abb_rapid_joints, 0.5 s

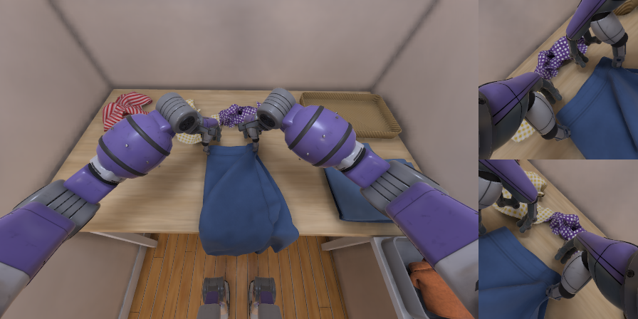R joints 68 25 -56 97 32 -77 40, 530 -42 844, -13 0 -99, 96 27 -12, 56, tips 15 12 124, 23 82 126, 6 82 125, -10 40 66. L joints 60 31 -47 103 34 -78 31, 516 94 843, -13 0 -99, -95 30 12, 56, tips 15 -12 124, 24 -82 125, 6 -82 125, -10 -40 66. Torso joints 444. Base. Head 0 57. Camera 151 0 1314, 54 0 -84, 0 -100 0
T_ROB_R: MoveAbsJ [68.2,25.3,-56.1,97.0,32.1,-77.3,39.7], vmax, fine, tool0;
T_ROB_R: g_MoveTo 55.9;
T_ROB_R: Set_thumb [15.0,11.5,124.3];
T_ROB_R: Set_index [23.4,82.4,125.7];
T_ROB_R: Set_middle [6.3,82.5,125.4];
T_ROB_R: Set_ring [-10.3,40.2,65.9];
T_ROB_L: MoveAbsJ [60.5,31.2,-46.5,102.8,34.0,-77.5,31.3], vmax, fine, tool0;
T_ROB_L: g_MoveTo 55.6;
T_ROB_L: Set_thumb [14.7,-11.6,124.0];
T_ROB_L: Set_index [23.8,-81.8,125.3];
T_ROB_L: Set_middle [6.0,-82.4,125.0];
T_ROB_L: Set_ring [-10.1,-39.9,66.0];
Set_torso [444.0];
Set_base [0.0,0.0,0.0];
Set_head [0.0,57.2];

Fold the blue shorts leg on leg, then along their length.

T_ROB_R: MoveAbsJ [66.0,24.9,-55.9,94.9,31.3,-73.9,40.1], vmax, fine, tool0;
T_ROB_R: Set_thumb [15.1,11.3,124.3];
T_ROB_R: Set_index [23.4,82.5,125.7];
T_ROB_R: Set_middle [6.2,82.5,125.3];
T_ROB_R: Set_ring [-10.3,40.2,66.0];
T_ROB_L: MoveAbsJ [58.8,30.4,-46.4,100.2,33.8,-74.1,31.1], vmax, fine, tool0;
T_ROB_L: g_MoveTo 55.9;
T_ROB_L: Set_thumb [14.8,-11.3,124.0];
T_ROB_L: Set_index [23.7,-82.0,125.3];
T_ROB_L: Set_middle [6.0,-82.5,125.0];
T_ROB_L: Set_ring [-10.1,-39.9,66.1];
Set_base [-0.1,0.0,0.0];
Set_head [0.0,57.1];
